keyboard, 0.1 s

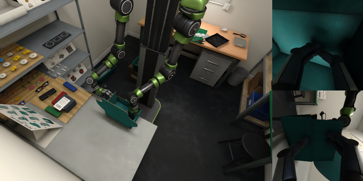R -150 1080 711, 86 5 -52, 10 -99 8, 48, tips 0 -34 146, 12 32 146, -12 31 146. L 8 1162 585, -33 94 0, 81 28 -52, 0, tips 0 -4 141, 12 0 142, -12 0 145. Base. Camera 1979, 5 80 60, 100 -6 0

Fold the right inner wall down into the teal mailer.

R> d1 f3 s2 i2 e1 j3
